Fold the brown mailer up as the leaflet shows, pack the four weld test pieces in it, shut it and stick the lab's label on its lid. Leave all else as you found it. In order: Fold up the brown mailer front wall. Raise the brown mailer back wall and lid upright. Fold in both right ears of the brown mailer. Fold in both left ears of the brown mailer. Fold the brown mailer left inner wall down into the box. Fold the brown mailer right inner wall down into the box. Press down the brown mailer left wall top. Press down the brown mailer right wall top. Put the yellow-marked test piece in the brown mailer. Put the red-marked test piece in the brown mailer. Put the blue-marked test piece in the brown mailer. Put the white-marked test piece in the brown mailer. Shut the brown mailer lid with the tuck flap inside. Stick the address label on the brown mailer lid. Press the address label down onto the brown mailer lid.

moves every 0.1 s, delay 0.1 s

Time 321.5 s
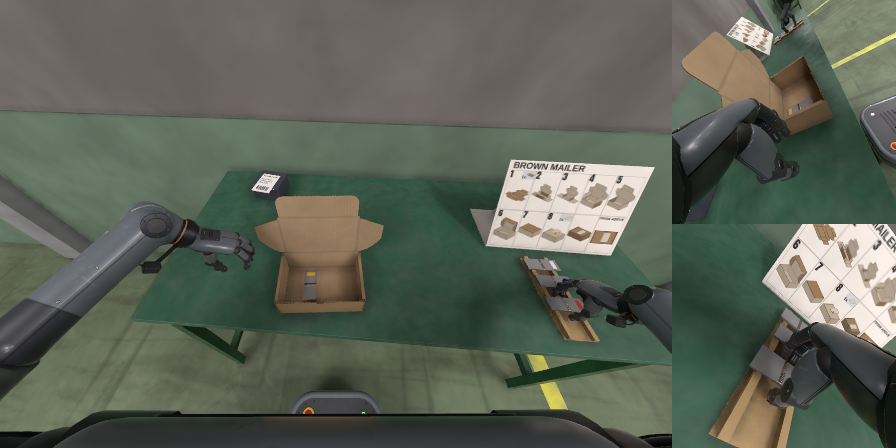C549 R668662311500600500508500600051t517513624i527580625m506580624r487540567e621584218 L433632326500600500404500473040t516482624i526425625m506425624r485425621e381588239 E500549

Rt500505500i500495500
Rt500504500i500495500m500495500
Rt500504500i500495500m500495500
Rt500504500i500499500
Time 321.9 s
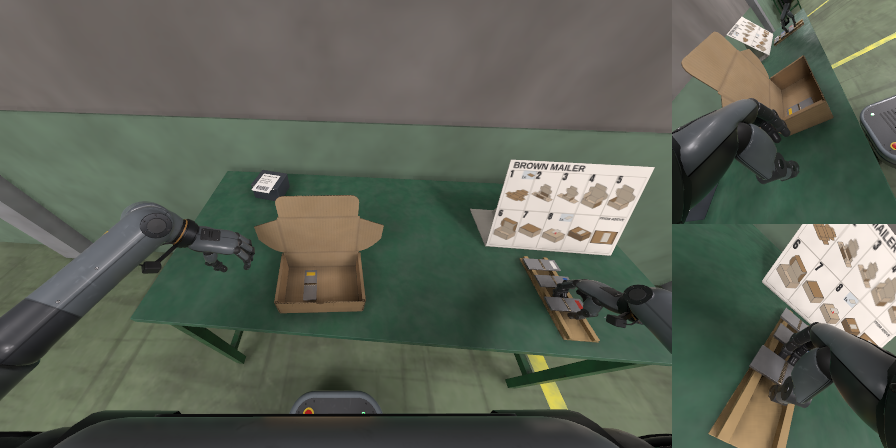C549 R668662311500600500508500600039t517519624i526574625m506574624r487540567e621584218 L433632326500600499404500473040t516482624i526425625m506425624r485425621e381588239 E500549

Rt500504500i500501500m500498500
Rt501508499i500496499m500497499r500500499
Rt501516496i499490498m500493497r500500497
Rt502523494i499487497m500489496
Rr500500497
Rt502523494i499487498m500488497r500500497
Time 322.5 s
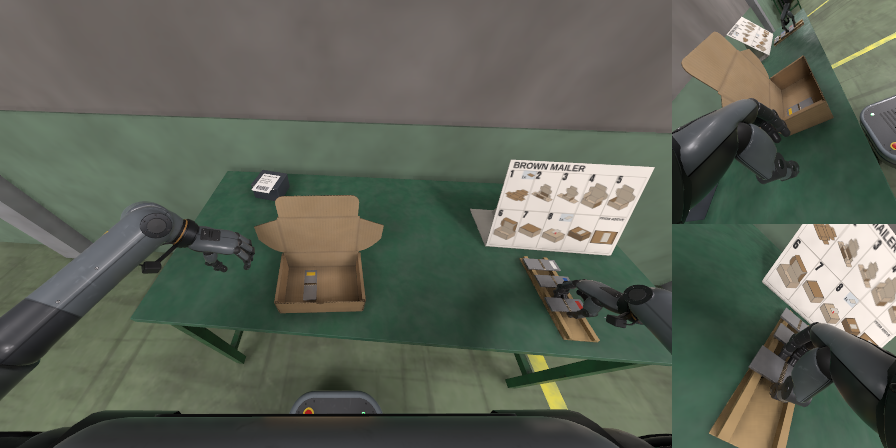C549 R668662311500600500508500600034t517521623i526572624m506573624r487540564e621584218 L433632326500600499404500473040t516482624i526425625m506425624r485425621e380588239 E500549

Rr500500497
Rr500500497
hold
Ri499488497r500500497
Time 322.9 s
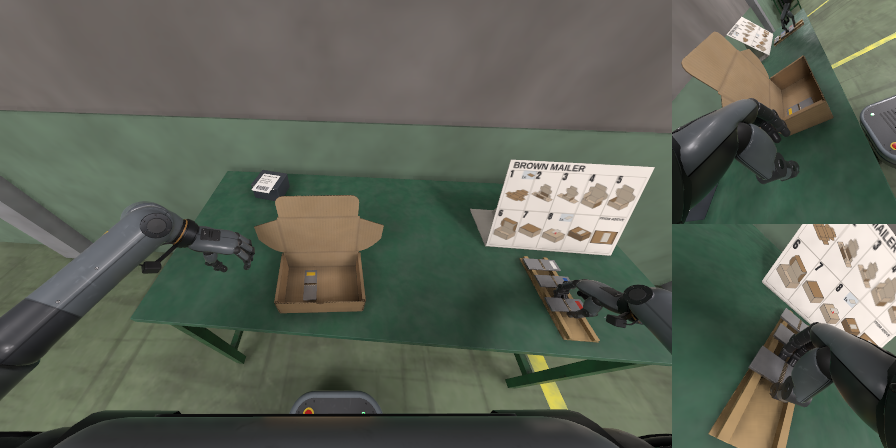C549 R668662311500600500509500600034t517521623i526572625m506572624r487540560e621584218 L433632326500600500404500473040t516482624i526425625m506425624r485425621e381588239 E500549

hold
hold
R500498500r500501498
R500496500
R500495500e502494499
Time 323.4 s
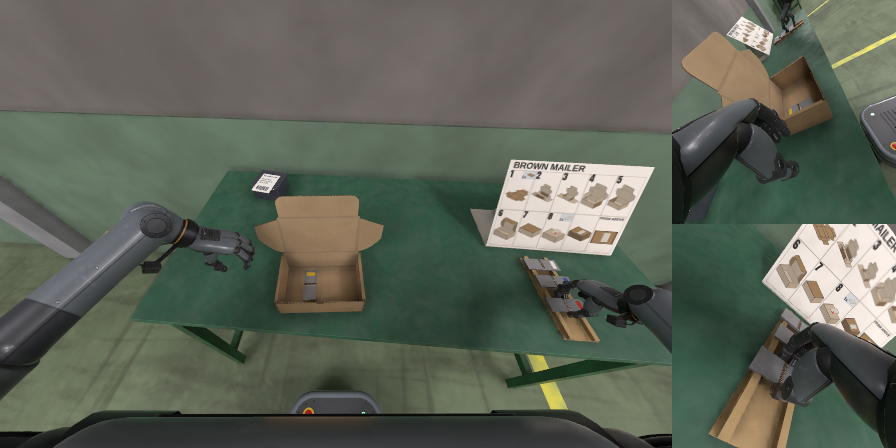C549 R668662311500600500509500600034t516521624i526572625m506572624r487541557e621583217 L433632326500600499404500473040t516482624i526425625m506425624r485425621e380588239 E500549

R500494500r500502499
R500492500
R500489500
R499486499
